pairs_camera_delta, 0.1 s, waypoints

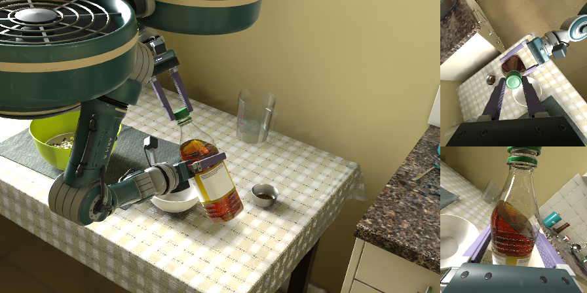R -30 32 1352, 61 -23 76, 74 -20 -65, 76. L -93 -82 1315, 40 90 18, -84 44 -33, 35. Camera 924, 10 -85 -52

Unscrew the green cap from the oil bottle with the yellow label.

R: position x=+0 y=-2 z=+0 rotation rx=-0.3 ry=+0.3 rz=-0.2 grip=-10 | L: position x=-1 y=-2 z=+0 rotation rx=-5.3 ry=-12.1 rz=-2.8 grip=-35
